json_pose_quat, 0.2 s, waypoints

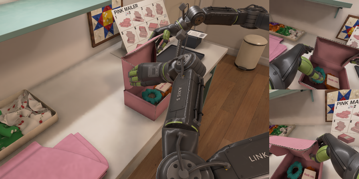R 584 -121 180, 8 72 -69, 99 -16 -5, 24, tips 15 27 125, 21 66 126, 4 66 126, -13 67 121, -27 62 109. L 522 61 181, 32 -63 -70, -89 -45 0, 96, tips 15 13 123, 21 -108 123, 4 -106 125, -13 -107 122, -28 -104 102. Base. Camera 274 599 596, 38 -67 -64, -87 -50 0
{"right": {"position": [0.584, -0.121, 0.180], "rotation": [0.273, -0.707, -0.589, -0.282], "gripper": 0.024, "thumb": [0.015, 0.027, 0.125], "index": [0.021, 0.066, 0.126], "middle": [0.004, 0.066, 0.126], "ring": [-0.013, 0.067, 0.121], "little": [-0.027, 0.062, 0.109]}, "left": {"position": [0.522, 0.061, 0.181], "rotation": [0.200, 0.787, -0.483, 0.328], "gripper": 0.096, "thumb": [0.015, 0.013, 0.123], "index": [0.021, -0.108, 0.123], "middle": [0.004, -0.106, 0.125], "ring": [-0.013, -0.107, 0.122], "little": [-0.028, -0.104, 0.102]}, "base": [0.000, 0.000, 0.000]}

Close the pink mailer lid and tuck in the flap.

{"right": {"position": [0.579, -0.121, 0.178], "rotation": [0.255, -0.702, -0.597, -0.294], "gripper": 0.021, "thumb": [0.016, 0.029, 0.124], "index": [0.021, 0.064, 0.126], "middle": [0.004, 0.065, 0.126]}, "left": {"position": [0.517, 0.062, 0.178], "rotation": [0.200, 0.786, -0.484, 0.328], "index": [0.022, -0.111, 0.121], "middle": [0.004, -0.107, 0.125], "ring": [-0.013, -0.106, 0.122]}}
